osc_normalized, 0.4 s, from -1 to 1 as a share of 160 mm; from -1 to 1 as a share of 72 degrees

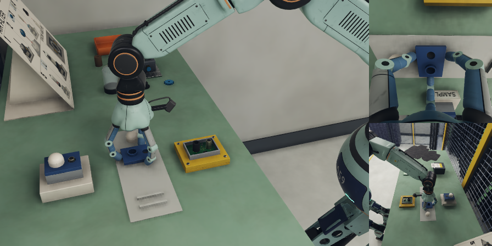R 587 -46 18, 1 0 -100, 33 94 1, 67, tips 0 -41 147, 36 21 147, -36 21 147. Base. Camera 552 716 620, -9 -82 -57, -99 12 -1

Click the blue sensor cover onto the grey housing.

[0.000, 0.000, 0.000, 0.000, 0.000, 0.000, 0.36, 0.000, 0.102, -0.029, -0.119, -0.074, -0.047, 0.122, -0.071, -0.043, 0.000, 0.000, 0.000]
